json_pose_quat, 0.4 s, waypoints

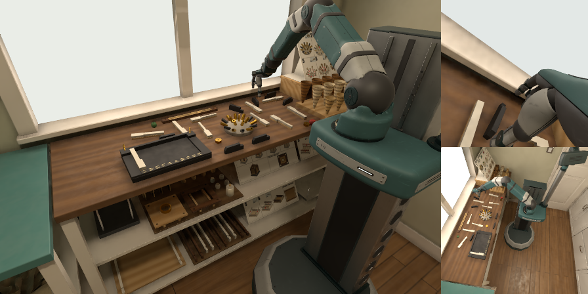R -117 -697 89, -2 -13 -99, -28 -95 13, 59, tips 15 -3 124, 15 97 125, 6 44 74. Base. Camera 714 364 574, -42 -73 -54, -87 50 0
{"arm": {"position": [-0.117, -0.697, 0.089], "rotation": [0.064, 0.988, -0.142, -0.002], "gripper": 0.059, "thumb": [0.015, -0.003, 0.124], "index": [0.015, 0.097, 0.125], "middle": [0.006, 0.044, 0.074]}, "base": [0.000, 0.000, 0.000]}

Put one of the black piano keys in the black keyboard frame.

{"arm": {"position": [-0.129, -0.707, 0.040], "rotation": [0.072, 0.987, -0.146, -0.005], "gripper": 0.058, "middle": [0.006, 0.043, 0.075]}}
